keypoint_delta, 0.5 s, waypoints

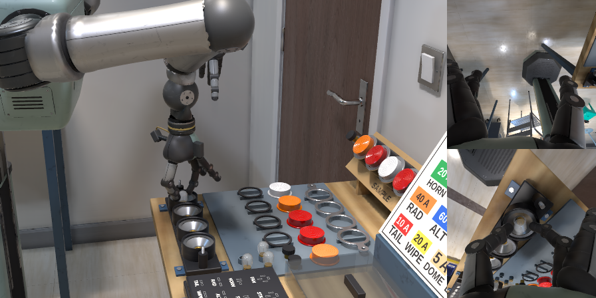R -88 595 1238, 0 100 0, 61 0 79, 25, tips 0 -23 143, 23 99 132, 0 20 144, -23 98 134. L -28 452 1605, 0 100 0, 11 0 -99, 126, tips 0 76 145, 23 -100 131, 0 -74 147, -23 -100 131. Base. Camera 646, 0 37 93, 100 -1 0

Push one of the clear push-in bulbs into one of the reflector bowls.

R516467481484501485514501515t500493502i500503497m500510503r500505495 Lt500500500i500497497r500497497 B500500500
